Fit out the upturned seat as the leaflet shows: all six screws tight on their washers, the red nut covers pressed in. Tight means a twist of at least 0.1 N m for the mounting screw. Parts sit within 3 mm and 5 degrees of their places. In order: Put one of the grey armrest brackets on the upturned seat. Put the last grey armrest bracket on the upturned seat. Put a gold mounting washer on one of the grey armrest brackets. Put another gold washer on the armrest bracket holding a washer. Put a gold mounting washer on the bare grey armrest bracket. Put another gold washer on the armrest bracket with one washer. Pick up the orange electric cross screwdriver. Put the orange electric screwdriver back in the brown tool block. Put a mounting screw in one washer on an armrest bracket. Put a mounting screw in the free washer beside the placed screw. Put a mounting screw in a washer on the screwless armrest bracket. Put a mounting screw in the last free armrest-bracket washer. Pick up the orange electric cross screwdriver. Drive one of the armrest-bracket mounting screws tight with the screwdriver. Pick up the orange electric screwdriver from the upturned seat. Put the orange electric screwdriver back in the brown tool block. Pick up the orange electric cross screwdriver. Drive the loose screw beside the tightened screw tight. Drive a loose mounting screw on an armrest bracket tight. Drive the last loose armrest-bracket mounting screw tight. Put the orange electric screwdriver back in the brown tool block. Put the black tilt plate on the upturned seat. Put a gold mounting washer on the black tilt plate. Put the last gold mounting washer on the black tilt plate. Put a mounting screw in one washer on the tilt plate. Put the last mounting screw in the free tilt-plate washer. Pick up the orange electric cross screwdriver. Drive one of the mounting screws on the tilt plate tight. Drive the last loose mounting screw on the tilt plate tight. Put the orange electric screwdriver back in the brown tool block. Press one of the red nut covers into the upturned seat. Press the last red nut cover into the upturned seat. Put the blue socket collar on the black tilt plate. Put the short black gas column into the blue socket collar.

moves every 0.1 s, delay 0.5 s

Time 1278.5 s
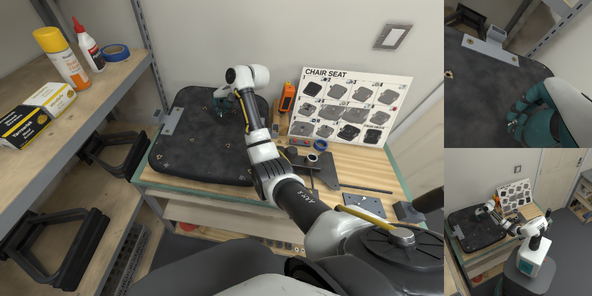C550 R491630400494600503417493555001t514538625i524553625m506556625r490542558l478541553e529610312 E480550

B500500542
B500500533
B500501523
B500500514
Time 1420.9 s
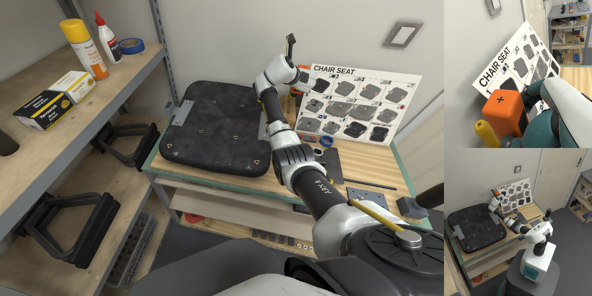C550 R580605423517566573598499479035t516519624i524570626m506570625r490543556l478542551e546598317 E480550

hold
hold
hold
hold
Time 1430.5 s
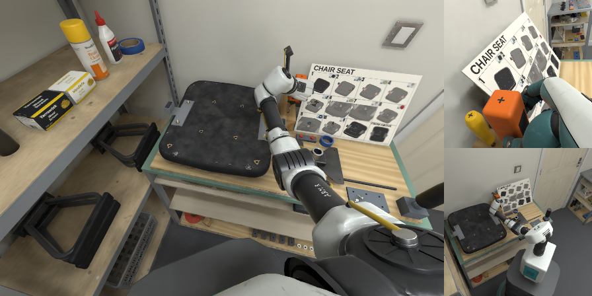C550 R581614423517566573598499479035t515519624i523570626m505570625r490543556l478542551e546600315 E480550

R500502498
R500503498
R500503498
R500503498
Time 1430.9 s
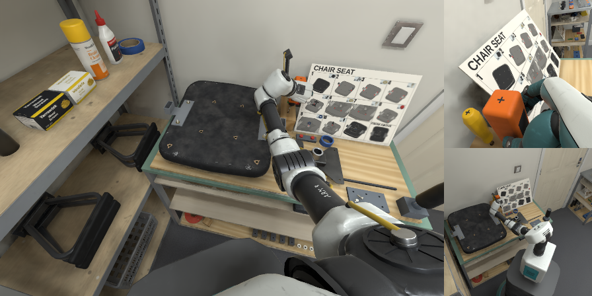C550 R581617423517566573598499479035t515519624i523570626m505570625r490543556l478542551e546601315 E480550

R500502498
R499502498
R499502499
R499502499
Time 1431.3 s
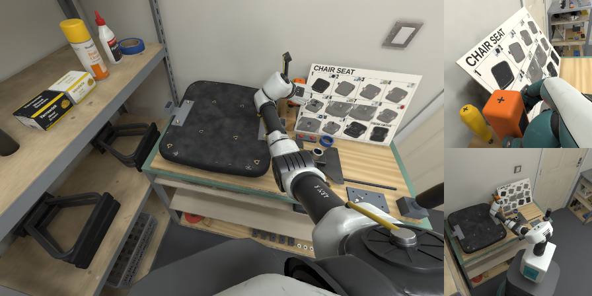C550 R581619423517566573598499479035t515519624i523570626m505570625r490543556l478542551e546601315 E480550

R499497498
Rt502534489i498481494m501484494
hold
hold
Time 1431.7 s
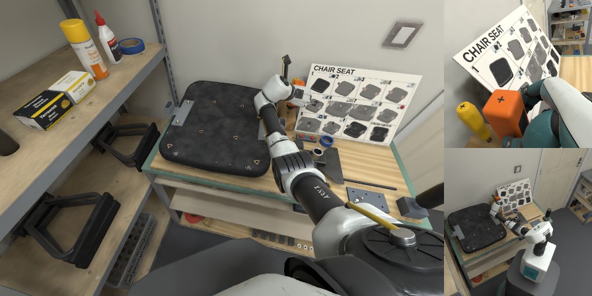C550 R581621423517566573598499479035t515519624i523570626m505570625r490543556l478542551e546602314 E480550

hold
hold
hold
hold
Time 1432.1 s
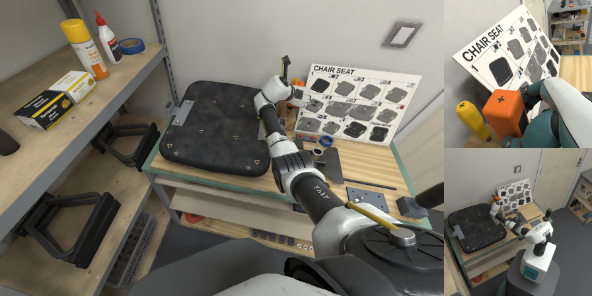C550 R581621423517566573598499479035t515519624i523570626m506570625r490543556l478542551e546602315 E480550

hold
hold
hold
hold
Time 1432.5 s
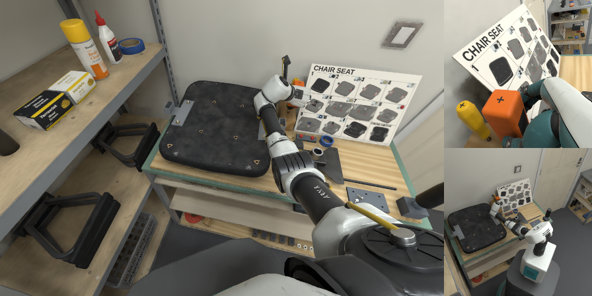C550 R581621423517567573598499479035t515519624i523570625m507570625r490543556l478542551e546602314 E480550

hold
hold
hold
hold
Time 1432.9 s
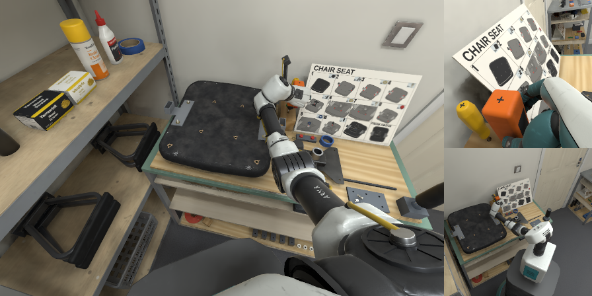C550 R581621423517567573598499479035t515519624i523570625m507570625r490543556l478542551e546602314 E480550

hold
hold
hold
hold
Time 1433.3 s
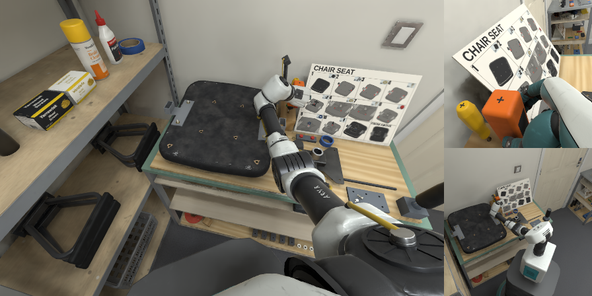C550 R581621423517566573598499479035t515519624i523570625m507570625r490543556l478542551e546602314 E480550

hold
hold
hold
hold
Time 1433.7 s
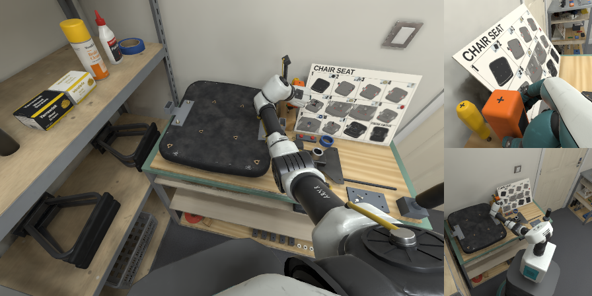C550 R581621423517566573598499479035t515519624i523570625m507570625r490543556l478542551e546602314 E480550

hold
hold
hold
hold
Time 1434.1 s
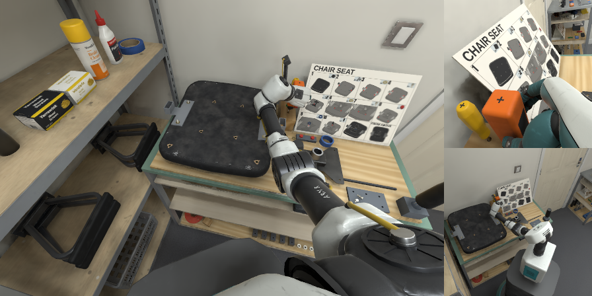C550 R581621423517566573598499479035t515519624i523570625m507570625r490543556l478542551e546602314 E480550

hold
hold
hold
hold
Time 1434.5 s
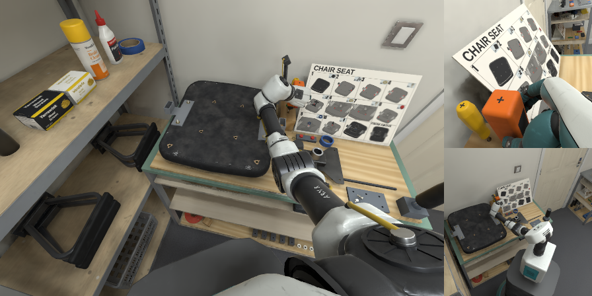C550 R581621423516566573598499479035t515519624i523570625m507570625r490543556l478542551e546602314 E480550

hold
hold
hold
hold
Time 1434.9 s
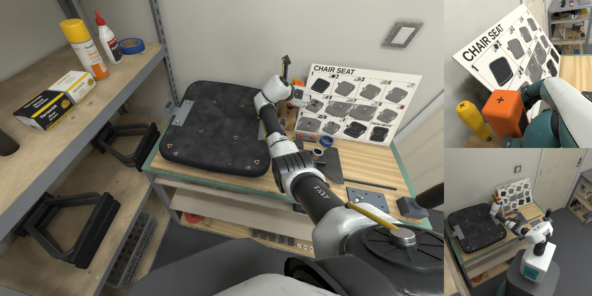C550 R581621423517566573598499479035t515519624i523570625m507570625r490543556l478542551e546602314 E480550

hold
hold
hold
hold
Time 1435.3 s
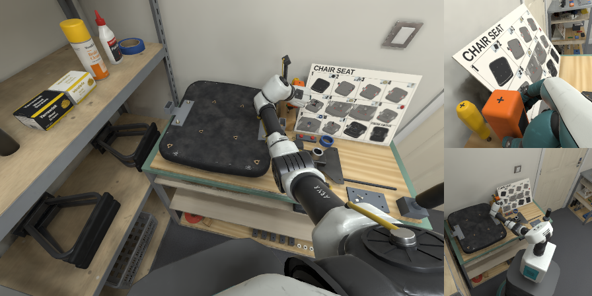C550 R581621423517566573598499479035t515519624i523570625m507570625r490543556l478542551e546602314 E480550

hold
hold
hold
Rt504535489i498482494m499484494
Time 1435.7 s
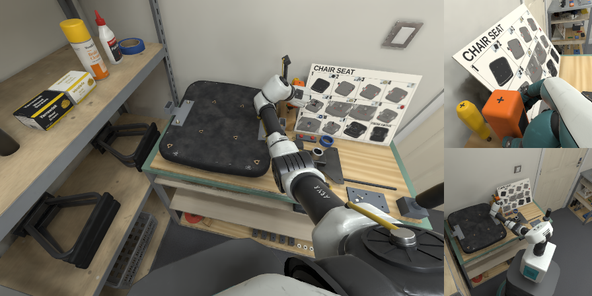C550 R581621423516566573598499479035t515519624i523570625m507570625r490543556l478542551e546602314 E480550

R500498499t502522495i499489497m499490497
Rt500504500i500498500m500498500
Rt500498500i500502500m500502500
Rt500497500i500504500m501504500
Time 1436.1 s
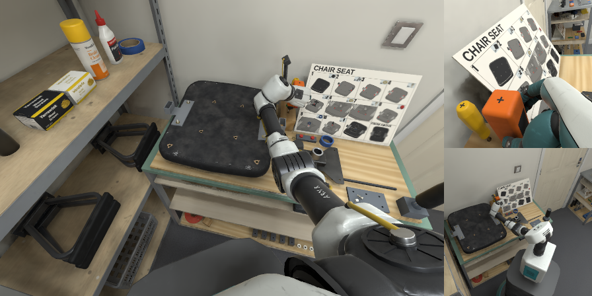C550 R581621423517566573598499479035t515519624i523570625m507570625r490543556l478542551e546602314 E480550

Rt500494500i500508500m500508500r500499501l500499501
Rt500486499i500517500m500517500r500497503l500500503
R499498498t500489500i500514500m499514500r500498506l500499504
Rt500494500i500508500r500499504l501498506
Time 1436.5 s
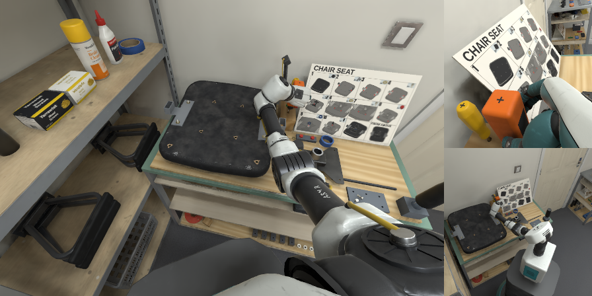C550 R581621423517566573598499479037t515518625i524570625m506570625r490543556l478542551e546602315 E480550

Rt501500500r500500503
Rt500502500r500500502l500499502
Rr500500502l500500502
Rr500500502
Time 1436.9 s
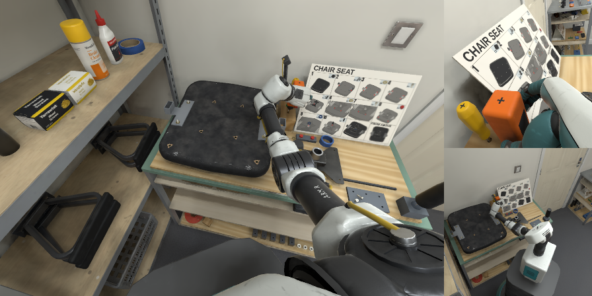C550 R581621423517566573598499479053t515511625i524579626m507579626r490541557l478542552e546601315 E480550

Rr500500502
Rr500500502
Rr500500502l501499501
hold
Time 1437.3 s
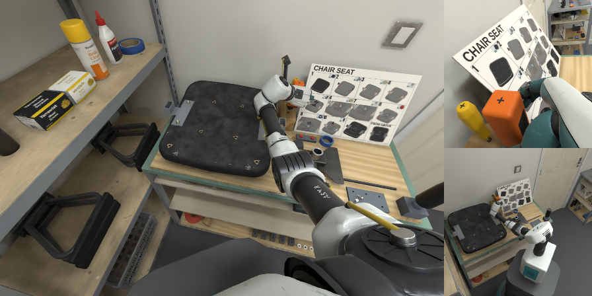C550 R581621423517566573598499479067t515505624i524587626m506588625r490540562l478540557e546602315 E480550

hold
R499490496
R498480493
R497468489
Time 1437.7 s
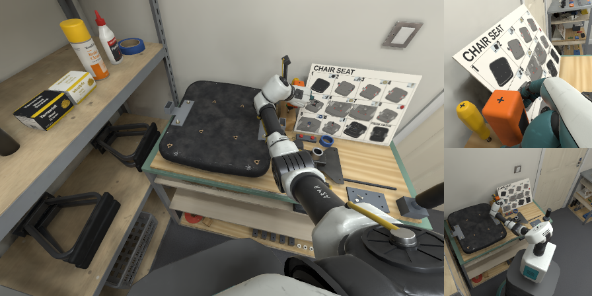C550 R581621423517566573598499479066t515506624i524587626m506588625r490540565l478540559e546602315 E480550

R495463487
R494463487498496498500
R495469489496491496500
R497478492494487495500
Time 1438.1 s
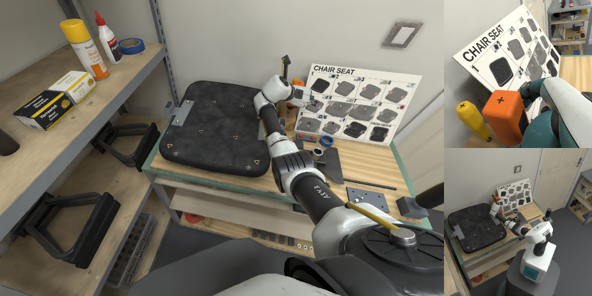C550 R581621423517566573598499479066t515506624i524587626m506588625r490540566l479539560e546602314 E480550

R498485495493486495500
R499490496493485495500
R498491497493485495500
R498493497493484494500
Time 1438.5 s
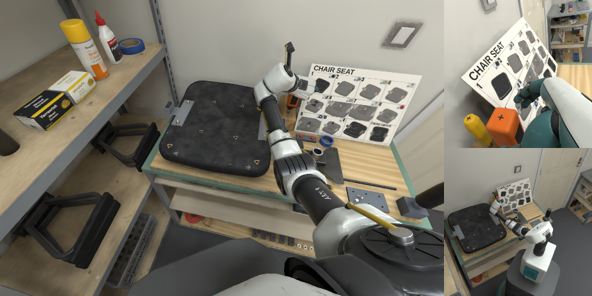C550 R579607418516567573598498481066t515506624i524587626m506588625r490540566l479539560e547603313 E480550

R498493498493484494500
R498494498493485495500
R498494499493485495500
R498495499493485495500
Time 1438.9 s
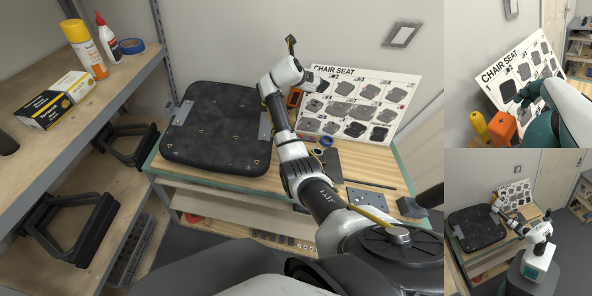C550 R578601416507573568599490500066t515506624i524587626m506588625r490540566l479539560e552604312 E480550

R498495498493485494500
R498495498493485494500
R498495499493485495500
R498495499493484495500
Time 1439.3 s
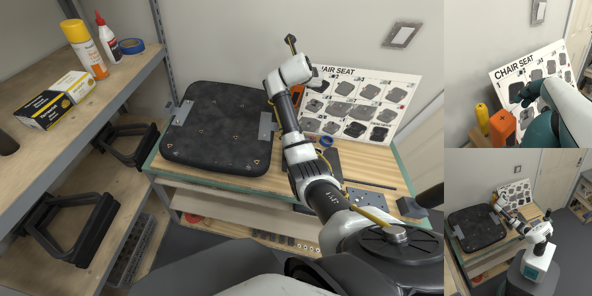C550 R578599416499579561596483523066t515506624i524587626m506588625r490540566l479539560e557605310 E480550

R498495499493484495500
R498495499493485495500
R497495499493485495500
R497496499493485494500
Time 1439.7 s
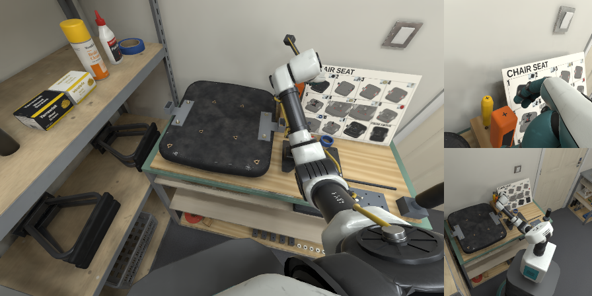C550 R577599415493585552587480545066t515506624i524587626m506588625r490540566l479539560e561604310 E480550

R497497499493485494500
R497497499493485495500
R497497499493485495500
R497496499493485495500
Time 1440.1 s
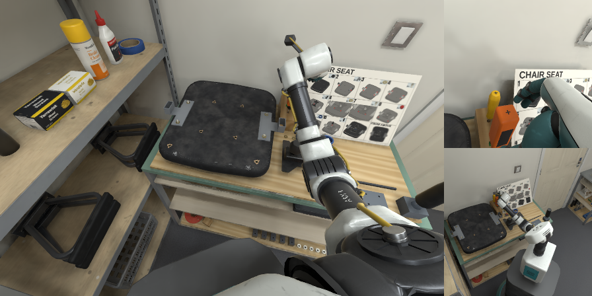C550 R576598415489591541573480565066t515506624i524587626m506588625r490540566l479539560e565601311 E480550

R497495499493485495500
R497495499493484494500
R497495499493484494500
R497496499493485495500
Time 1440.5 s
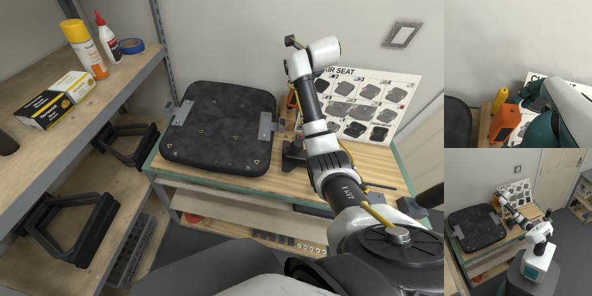C550 R575597415489595529556482581066t515506624i524587626m506588625r490540566l479539560e567598313 E480550

R497497499493485495500
R497497499494487495500
R497497499495489496500
R497497499496491497500
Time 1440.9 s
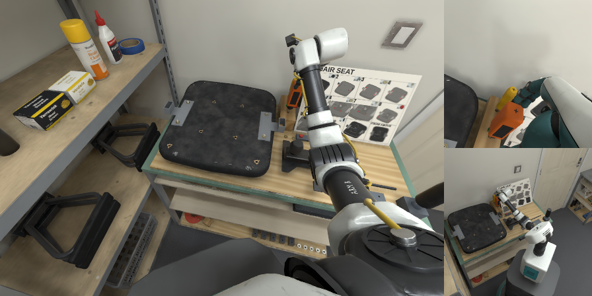C550 R574596415492598516535487593066t515506624i524587626m506588625r490540566l479539560e567593316 E480550

R498497498497493498500
hold
hold
hold
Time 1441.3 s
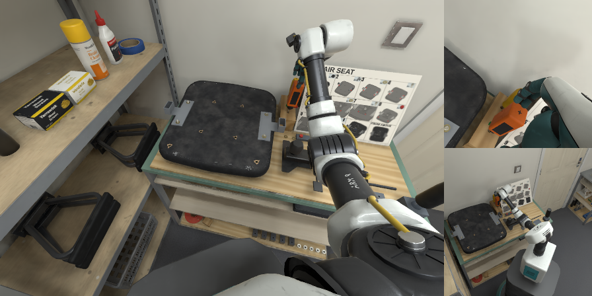C550 R574596415497600505514495599066t515506624i524587626m506588625r490540566l479539560e565589319 E480550

R503499503500502500500
R507501508500504500500
R511502514500506500500
R514504518500508499500
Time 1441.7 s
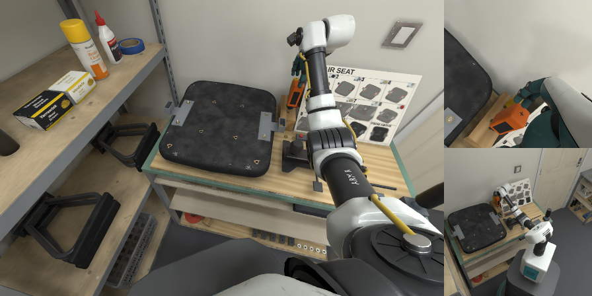C550 R573596415500600501504499600066t515506624i524587626m506588625r490540566l479539560e564586321 E480550

R515506519500509499500
R514511516500508499500
R509518510501505500500
R504525503
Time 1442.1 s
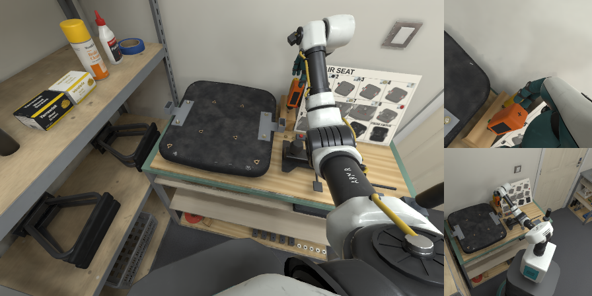C550 R575596417499600501507500600066t515506624i524587626m506588625r490540566l479539560e563584322 E480550

R501529499
R500528498
R499525498
R498521497
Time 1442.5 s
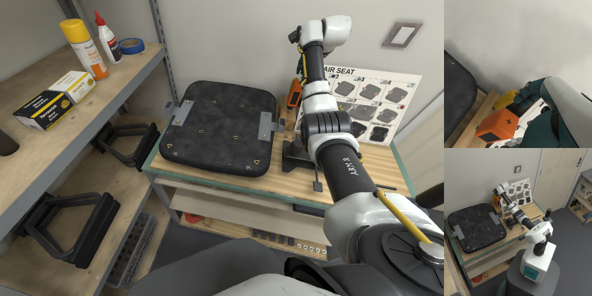C550 R581600424500600500518501598066t515506624i524587626m506588625r490540566l479539560e559576327 E480550

R498515497
R499510498
R499504498
R499501498
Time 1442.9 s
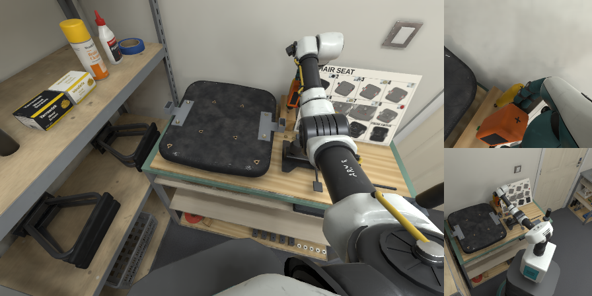C550 R582611426500600500520500598066t515506624i524587626m506588625r490540566l479539560e559580325 E480550

hold
hold
R499497498
hold
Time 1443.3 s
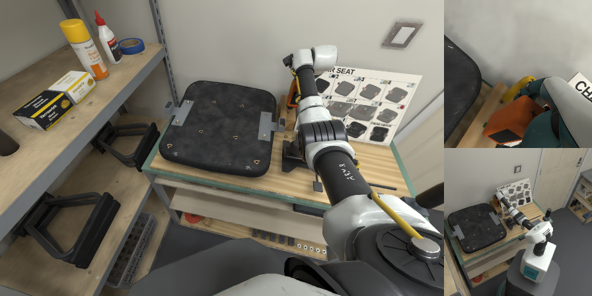C550 R582619426500600501520500598066t515506624i524587626m506588625r490540566l479539560e559583324 E480550

Rt500505500i500496500m500495500
hold
Rm500495500
Rt500504500i500496500m500495500
Rt500504500i500496500m500495500
Rt500504500i500496500m500495500
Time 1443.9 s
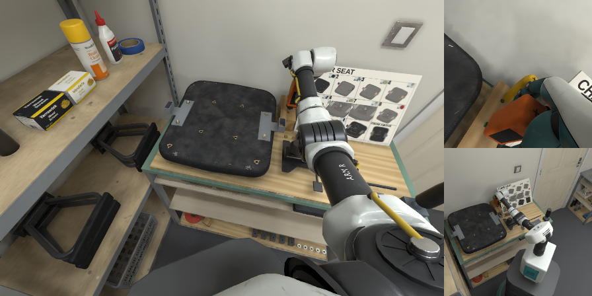C550 R582620426500600501520500598066t515506624i524587626m506588625r490540566l479539560e559583324 E480550

Rt500504500i500495500m500495500
Rt500504500i500495500m500495500
Rt500504500i500495500m500495500
Rt500504500i500494500m500495500
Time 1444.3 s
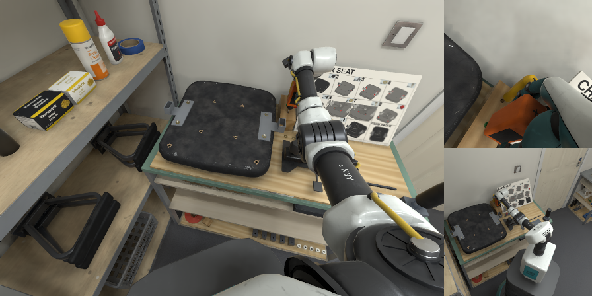C550 R582620426500600501520500598056t515511624i524583626m506582625r490540566l479539560e559583324 E480550

Rt500504500i500494500m500495500
Rt500499500i500494500m500499500
Rt500506499i500496499m500497499
Rt501520496i499491498m500491497r500501498l500500498
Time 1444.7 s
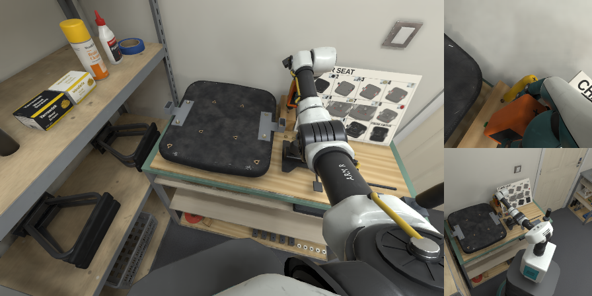C550 R582620426500600501520500598045t515516624i524577626m506576625r490540566l479539560e559583324 E480550

Rt503533491i498487496m500486495r500500497
Rt503536489i498484495m500484494l501500497
Ri498482495m499483494r500500497
Rr500500497l501501497
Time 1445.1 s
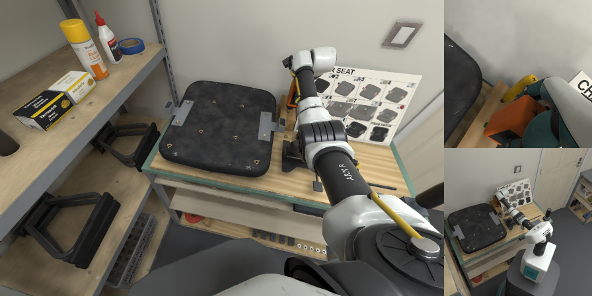C550 R582620426500600501520500598040t515516625i524571626m506572626r490540566l479539560e559583324 E480550

R499496498
R499494498r500500497l500500498
R499492499l500500498
R500488499
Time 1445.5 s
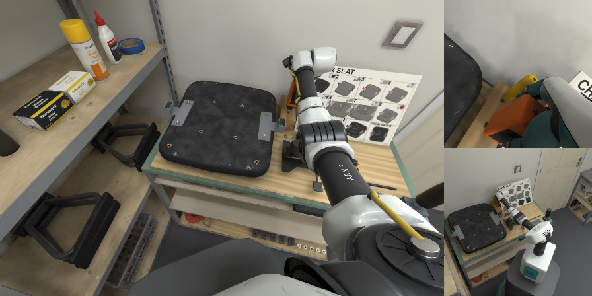C550 R582620426500600500520500598036t515520624i523571625m507571625r490540563l479539557e559583324 E480550

R500484498t503535488r500501497l500501498
R500480497
R500475498
R500472498r500501499l500501499
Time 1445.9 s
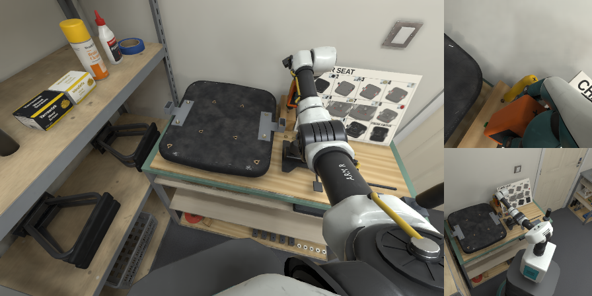C550 R582619426499600500520500598036t515519624i523570625m506570625r490540560l479539555e558583324 E480550

R500469498
R500468497
R500467497r499501499l500501499
R500468497
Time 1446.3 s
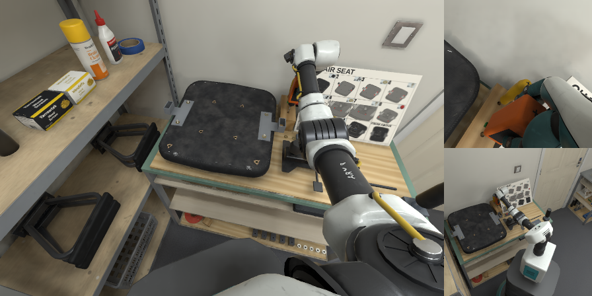C550 R582614426499600500520500598036t515520624i523571626m506571625r490541557l479540552e559581324 E480550

R499474498
hold
hold
R499497498
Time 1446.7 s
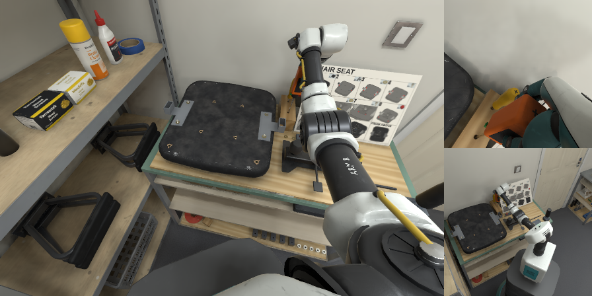C550 R582603426500600501520499598036t515520624i523571626m506571625r490542557l478541552e559577326 E480550

hold
hold
hold
R499497497
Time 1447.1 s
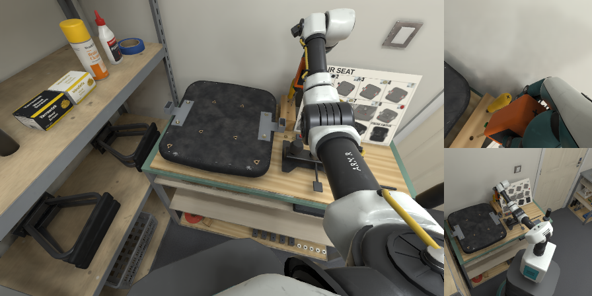C550 R582595426500600500520500598036t515520624i523571626m506571625r490542556l478542551e558572328 E480550

R498497497
hold
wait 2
R496497497500497500500
R493496496500493500500
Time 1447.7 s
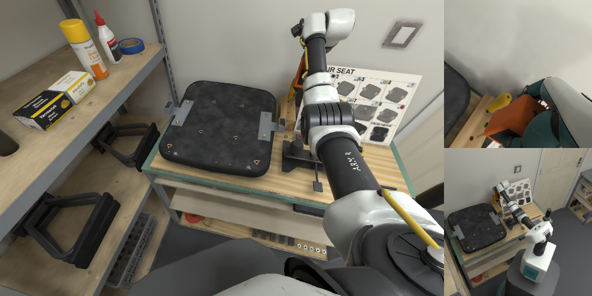C550 R582595426500600501520500598036t515520624i523571626m506571625r490542556l478542551e558572328 E480550

R489496495501489500500
R486495494501486500500
R484496493501484500500
R484494493501483500500
R483495493500483500500
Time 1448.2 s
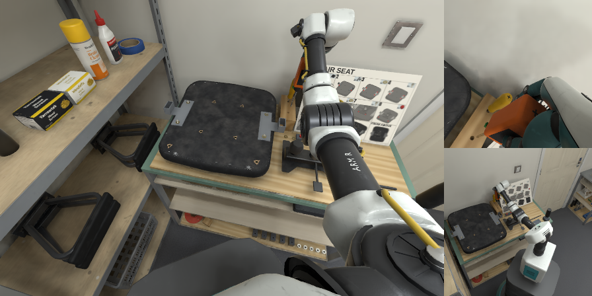C550 R581595425500600500518500598036t515520624i523571626m506571625r490542556l478542551e558573328 E480550

R483494494500483500500
R482495495501482500500
R483495495501482500500
R483496494501483500500
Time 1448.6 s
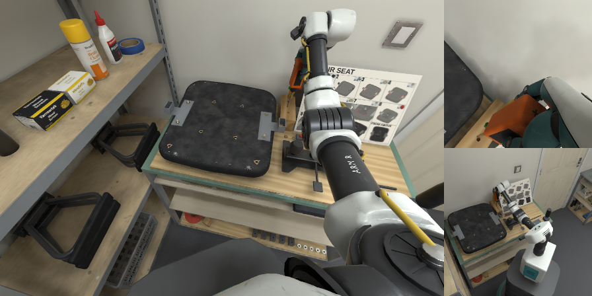C550 R576595424500600501500499600036t515520624i523571626m506571625r490542556l478542551e559575326 E480550

R482495493501483500500
R478497492500484500500
R474498491500486500500
R473501490500491501500
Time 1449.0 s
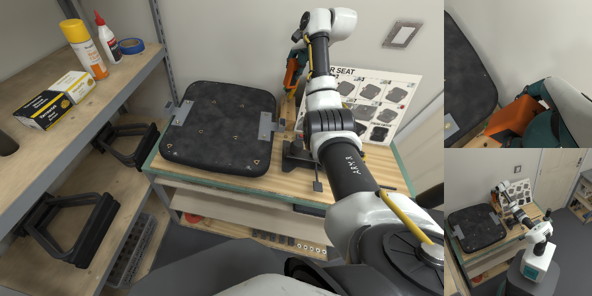C550 R570594423500600502475498597036t515520624i523571626m506571625r490542556l478542551e560576326 E480550

R476504490
R484506492
R491507495500500500500
R497503497
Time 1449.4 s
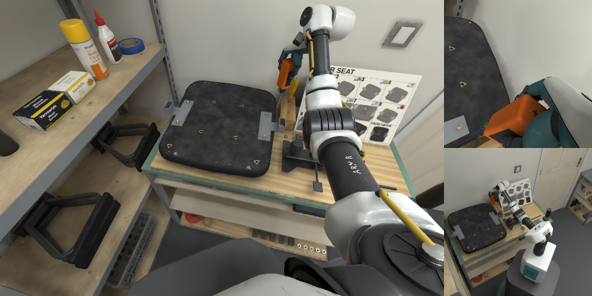C550 R562594421500600503453498588036t515520624i523571626m506571625r490542556l478542551e559575326 E480550

R499499498
hold
hold
R500498498
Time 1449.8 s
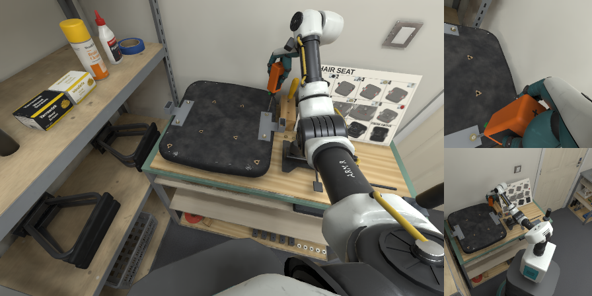C550 R553596418499600503446497584035t515520624i523571626m506571625r490542556l478542551e558581325 E480550

R501498498t502534489r500501499
R501499499
R500499499
R499499498
hold
